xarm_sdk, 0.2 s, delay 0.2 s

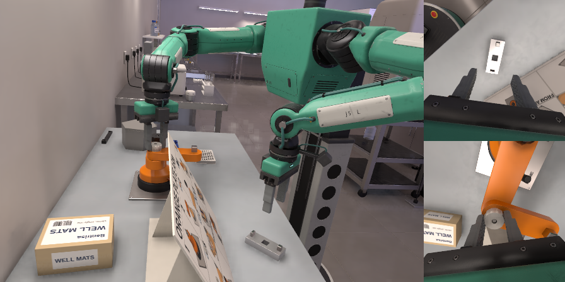R 599 180 209, 0 1 -100, -95 -32 0, 33. L 336 413 141, 0 0 -100, 83 56 0, 61. Base. Camera 704 977 515, -30 -89 -34, -95 29 9
right.set_servo_cartesian([599.4, 179.6, 208.9, 180.0, 0.4, -71.1])
right.set_gripper_position(254)
left.set_servo_cartesian([335.7, 413.3, 141.1, -179.8, 0.1, 124.2])
left.set_gripper_position(469)
base.move(0.0, 0.0, 0.0)

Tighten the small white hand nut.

right.set_servo_cartesian([599.4, 178.9, 208.7, 179.9, 0.4, -71.1])
right.set_gripper_position(393)
left.set_servo_cartesian([335.7, 413.2, 141.2, -179.9, 0.1, 124.2])
base.move(0.2, 0.0, 0.0)
